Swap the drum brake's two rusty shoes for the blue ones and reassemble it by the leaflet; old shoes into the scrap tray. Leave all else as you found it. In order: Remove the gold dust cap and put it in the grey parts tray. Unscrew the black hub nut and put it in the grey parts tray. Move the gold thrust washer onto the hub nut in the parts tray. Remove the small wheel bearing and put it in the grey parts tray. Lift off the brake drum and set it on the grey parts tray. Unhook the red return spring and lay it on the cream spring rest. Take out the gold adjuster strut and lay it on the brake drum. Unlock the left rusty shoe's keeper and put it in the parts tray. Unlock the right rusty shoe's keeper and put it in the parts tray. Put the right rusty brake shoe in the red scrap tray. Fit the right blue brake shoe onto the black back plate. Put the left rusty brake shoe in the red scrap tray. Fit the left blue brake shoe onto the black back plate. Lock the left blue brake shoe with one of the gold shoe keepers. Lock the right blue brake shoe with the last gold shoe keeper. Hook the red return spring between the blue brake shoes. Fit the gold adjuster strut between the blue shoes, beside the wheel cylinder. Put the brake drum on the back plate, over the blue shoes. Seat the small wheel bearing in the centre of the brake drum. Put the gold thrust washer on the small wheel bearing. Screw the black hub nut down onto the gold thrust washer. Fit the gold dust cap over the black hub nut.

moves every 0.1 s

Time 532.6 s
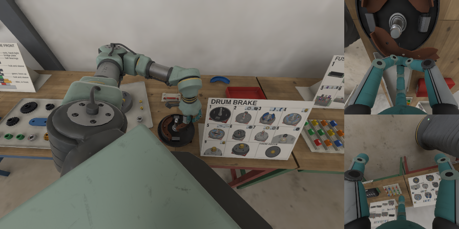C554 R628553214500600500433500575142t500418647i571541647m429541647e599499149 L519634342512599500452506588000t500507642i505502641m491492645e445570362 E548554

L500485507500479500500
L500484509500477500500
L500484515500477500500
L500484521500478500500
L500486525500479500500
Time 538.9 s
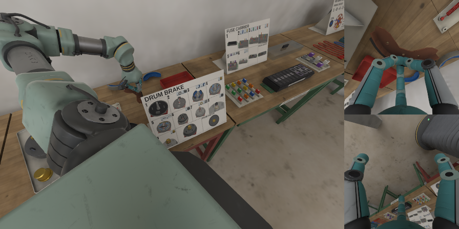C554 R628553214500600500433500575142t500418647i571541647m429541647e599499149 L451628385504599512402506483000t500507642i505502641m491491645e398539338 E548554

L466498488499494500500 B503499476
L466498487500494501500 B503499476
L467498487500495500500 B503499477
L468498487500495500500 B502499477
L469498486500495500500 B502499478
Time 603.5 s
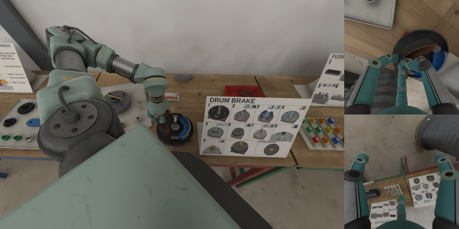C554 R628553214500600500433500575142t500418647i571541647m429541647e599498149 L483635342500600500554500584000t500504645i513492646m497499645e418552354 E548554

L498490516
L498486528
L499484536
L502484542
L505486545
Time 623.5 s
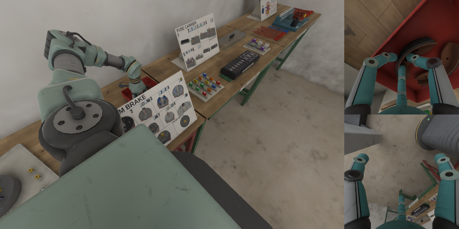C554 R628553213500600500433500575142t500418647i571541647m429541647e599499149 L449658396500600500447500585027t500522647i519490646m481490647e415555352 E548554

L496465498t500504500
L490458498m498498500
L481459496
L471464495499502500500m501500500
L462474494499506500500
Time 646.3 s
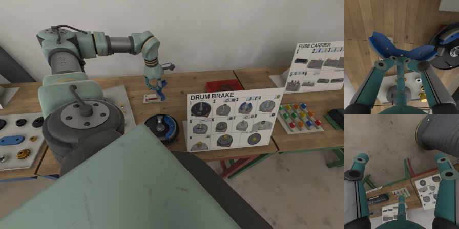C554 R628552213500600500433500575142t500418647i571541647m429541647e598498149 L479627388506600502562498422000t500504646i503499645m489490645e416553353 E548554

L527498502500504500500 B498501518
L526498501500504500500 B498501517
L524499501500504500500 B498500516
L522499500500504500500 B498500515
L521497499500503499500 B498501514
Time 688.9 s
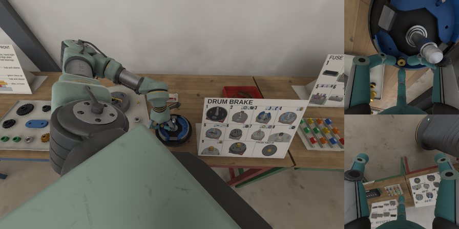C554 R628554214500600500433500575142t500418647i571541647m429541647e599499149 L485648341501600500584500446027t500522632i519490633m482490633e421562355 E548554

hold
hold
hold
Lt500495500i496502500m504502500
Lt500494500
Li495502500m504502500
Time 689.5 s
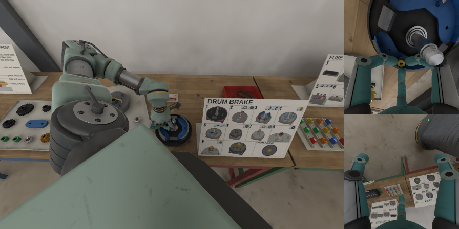C554 R628554214500600500433500575142t500418647i571541647m429541647e599499149 L485648341501600500584500446021t500518632i516491633m484491633e421563355 E548554

Lt500496500i495502500m504503500
Lt500497500i495503500m504503500
Lt500496500i496503500m504503500
Lt500496500i500500499m505502500
Lt500499499i497502498m503501498
Lt500496496i492505494m508504494
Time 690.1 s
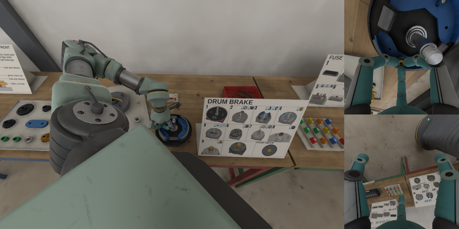C554 R628554214500600500433500575142t500418647i571541647m429541647e599499149 L485648341501600501584500446012t500513633i513493633m488493633e421563355 E548554

Lt500492493i487508490m512507490
Lt500493495i489506492m510506492
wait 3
L499500499500507500500i489506493
L499500499500515500500
L499500499500524500500m511506492
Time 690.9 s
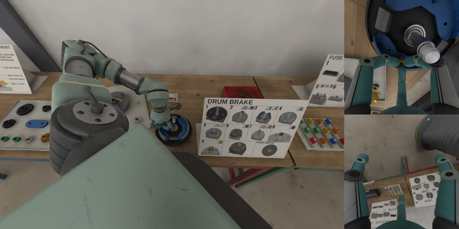C554 R628554214500600500433500575142t500418647i571541647m429541647e599499149 L485648341501600500578500437012t500514633i512493633m488494633e421563355 E548554

L499500499500528500500t500492494i487507491m512506490
L499500500500530500500t500491493i486508490m514507489
L499500500500531500500t500490493
L499500500500531500500
L499500500500531500500
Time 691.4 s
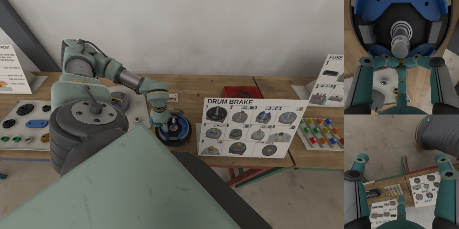C554 R628554214500600500433500575142t500418647i571541647m429541647e599499149 L485648341501600500542500409012t500514633i512493633m488494633e421562355 E548554

L499500500500531500500
L499500500500530500500
L499500500500530500500
L499500499500529500500
L499500499501520500500
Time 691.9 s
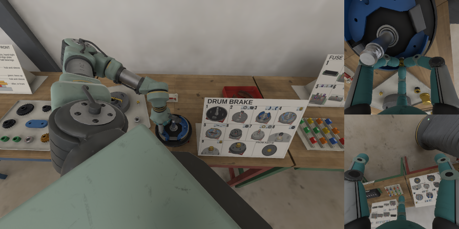C554 R628554214500600500433500575142t500418647i571541647m429541647e599499149 L485648341501600500497500400012t500514633i512493633m488494633e421562355 E548554

L499500499501510500500
L499500499500503500500
hold
hold
hold
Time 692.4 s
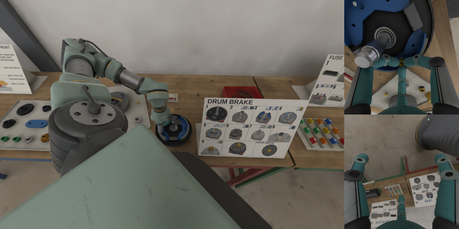C554 R628554214500600500433500575142t500418647i571541647m429541647e599499149 L485648341501600500492500400012t500514633i512493633m488494633e421562355 E548554

L499500499500492500500t500495497i493504496m508504495
L499500499500482500500t500499500i499500500m501500500
L499500499500468500500t500502500i501499500m499499500
L499500499500457500500t500503500i502498500m497499500
L499500499500451500500t500505500i504497500m495498500
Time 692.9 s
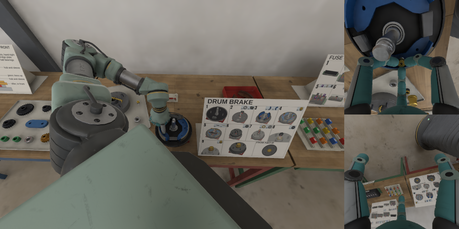C554 R628554214500600500433500575142t500418647i571541647m429541647e599499149 L485649341500600500531500405015t500516633i514492633m486493633e421562355 E548554

L500500499500449500500t500506500i506497500m494497500
L500499499500448500500m496497500e501501501
L499499499500451499500i502499500e501500500
L499499499500466499500m498498500
L499499499500483500500m499499500
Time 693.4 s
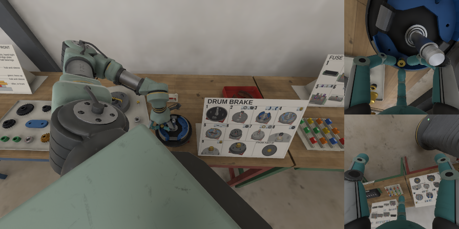C554 R628554214500600500433500575142t500418647i571541647m429541647e599499149 L485649341501600500584500445026t500521633i518489633m482490633e421563355 E548554

L500499499500495500500m499499500
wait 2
L499499500
Lm501501500
Lt500496500i496502500m504502500
Lt500495500i495503500m504503500
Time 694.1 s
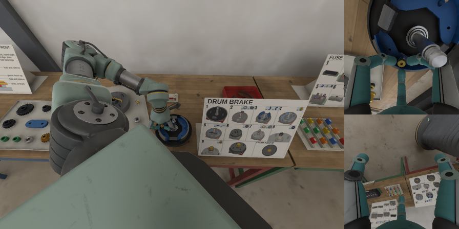C554 R628554214500600500433500575142t500418647i571541647m429541647e599499149 L485649341501600500585500447023t500519633i517490633m483490633e421563355 E548554

Lt500495500m504503500
Lt500496500i495503500m504503500
Lt500496500i495503500m504502500
Lt500499500i498502500m505502500
Lt500501500i500500499m505502500
Lt500497497i494504495m505502496
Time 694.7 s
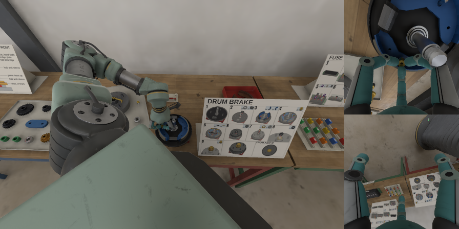C554 R628554214500600500433500575142t500418647i571541647m429541647e599499149 L485648341500600500585500447013t500516633i513493634m489494634e421563355 E548554

Lt500496497m504502496
hold
hold
L500500499500508500500i494504497
L500499499500515500500m504503497
L500500499500522500500t500496498i493505496m505503497
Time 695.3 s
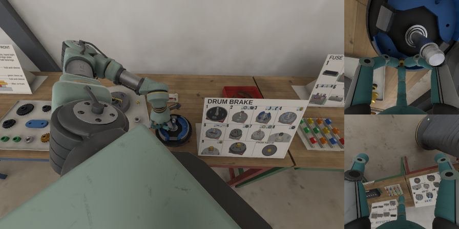C554 R628554214500600500433500575142t500418647i571541647m429541647e599499149 L485649341501600500582500443012t500515632i512492633m488494632e421563355 E548554

L500500499500524500500m506503496
L500500499500526500500t500495497i492506494m507503495
L499500499500526500500
L499500499500526500500t500494496i491507493m509504494
L499500499500526500500
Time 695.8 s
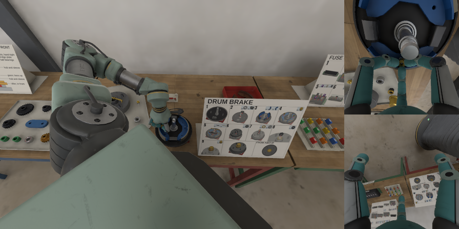C554 R628554214500600500433500575142t500418647i571541647m429541647e599499149 L485649341501600500552500415012t500515632i512492633m488494632e421562355 E548554

L499500499500525500500t500493495i490508492m510504493
L499500499500525500500
L499500499500525500500t500492495i488509491m512505492
L499500499500526500500
L499500499500526500500t500490494i487510490m513506491
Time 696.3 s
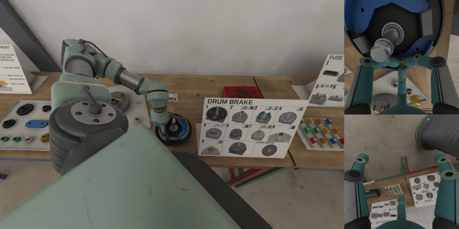C554 R628554214500600500433500575142t500418647i571541647m429541647e599499149 L485649341501600500516500401012t500515632i511492633m488494632e421562355 E548554

L499501498500524500500
L499501498500517500500
hold
Li489513489m515503491
hold
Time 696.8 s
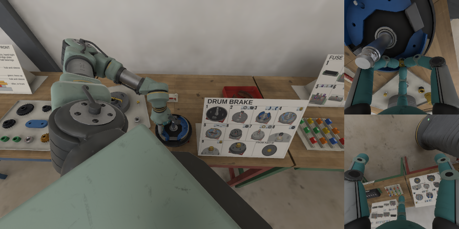C554 R628554214500600500433500575142t500418647i571541647m429541647e599499149 L485649341501600500493500400012t500514632i510490633m486495632e422562355 E548554

L499499499
hold
Li490514489m516502491
Lm517502490
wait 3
L499498499
Li490515489m517501490
L500497499
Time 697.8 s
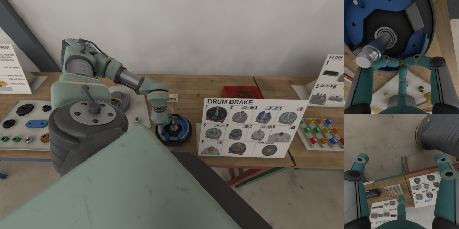C554 R628554214500600500433500575142t500418647i571541647m429541647e599499149 L485649341501600500493500400012t500514633i511491633m487495633e421562355 E548554

L500497499
L500496499
hold
hold
L500499499500500500500
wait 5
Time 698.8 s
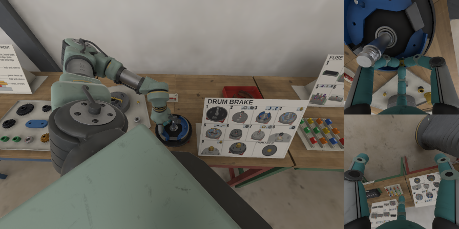C554 R628554214500600500433500575142t500418647i571541647m429541647e599499149 L485648341501600500494500400012t500515633i511492633m488494633e422562355 E548554

L499498499t500494496i493507494m508502495
Lt500499500i499501500m501500500
Lt500501500i501499500m499499500
Lt500503500i503499500m497498500
Lt500505500i504498500m496498500
Lt500507500i507496500m493496500
Li506497500m495497500
Li504499499
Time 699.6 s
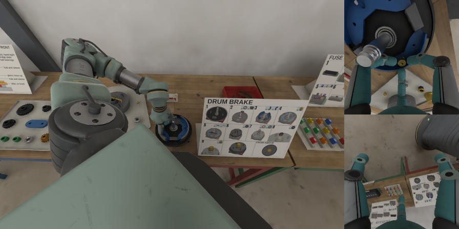C554 R628554214500600500433500575142t500418647i571541647m429541647e599499149 L485648341501600500493500400026t500522633i517489633m482490633e421562355 E548554

Lt500500499
hold
hold
L499494500
L498490500
L495484503
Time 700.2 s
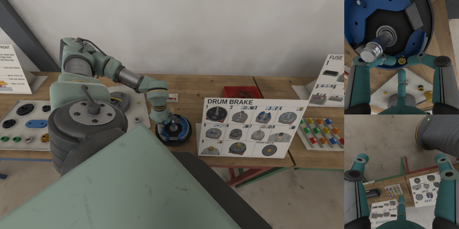C554 R628554214500600500433500575142t500418647i571541647m429541647e599499149 L485646341501600500493500400028t500522632i519489633m481489633e421561355 E548554

L491482505
L487483509
L485486512
L483489514
L482492516
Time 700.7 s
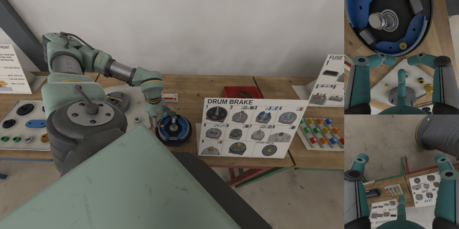C554 R628554214500600500433500575142t500418647i571541647m429541647e599499149 L479640346501600500493500400028t500522632i519489633m481489633e414556352 E548554

L482494517
L482495517500499500500
L482496517500493500500
L482496517500487500500
L482496517500482500500
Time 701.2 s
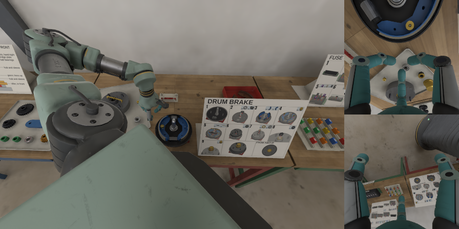C554 R628554214500600500433500575142t500418647i571541647m429541647e599499149 L471639354501600499503499400028t500522632i519489633m481489633e408551347 E548554

L483495517501480500500
L483496518501480500500
L483497518500480500500
L484499519500480500500
L485501519500480500500
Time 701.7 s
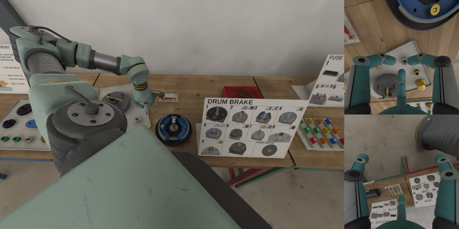C554 R628554214500600500433500575142t500418647i571541647m429541647e599499149 L464638363501600500533500406028t500522632i519489633m481489633e404549344 E548554

L486502520500480500500
L486502520500480500500
L486502520500480500500
L486502520500480501500
L486502520500481500500
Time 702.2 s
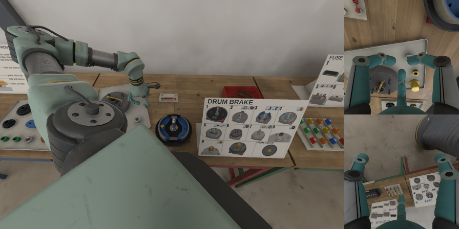C554 R629554214500600500433500575142t500418647i571541647m429541647e599499149 L458639372500600500561499420028t500522632i519489633m481489633e403548343 E548554

L487501520501481500500
L487502520501480500500
L488502520500480500500
L488502520500480500500
L488502520500480500500
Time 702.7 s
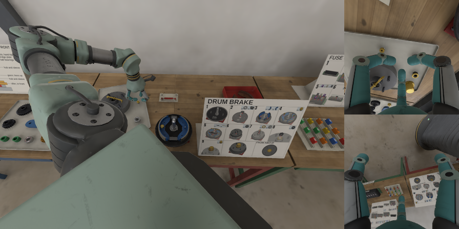C554 R628554214500600500433500575142t500418647i571541647m429541647e599499149 L453641382501600500582499442028t500522632i519489633m481489633e403548343 E548554

L487503520501480501500
L487503520500480500500
L487503520500481500500
L487504519500481500500
L488507518501481500500
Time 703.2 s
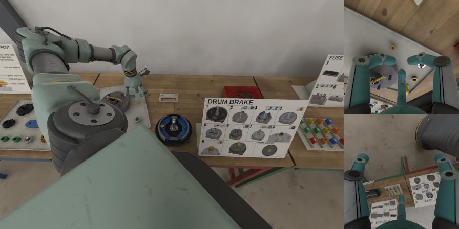C554 R628554214500600500433500575142t500418647i571541647m429541647e599499149 L448643391500600500595499469028t500522632i519489633m481489633e405550345 E548554

L489511517501480500500
L491515514500480500500
L493518510500480500500
L495520505500480500500
L497521501501481501500
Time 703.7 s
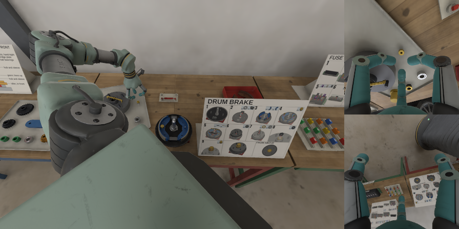C554 R628554214500600500433500575142t500418647i571541647m429541647e599499149 L444650396501600500600499497028t500522632i519489633m481489633e409553348 E548554

L498518500501487501500
L499513499
L500506499
L500502498
hold
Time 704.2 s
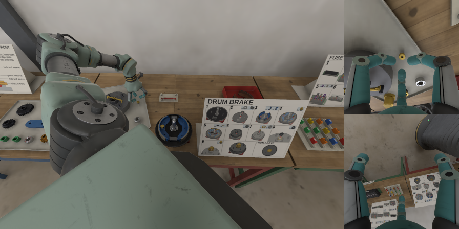C554 R628554214500600500433500575142t500418647i571541647m429541647e599499149 L444656396500600500600500508028t500522632i519489633m481489633e411555349 E548554

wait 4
L500498499
hold
hold
L500501498t500499500i499500500m501500500
L501504498500500499500
L501507497
L501507498
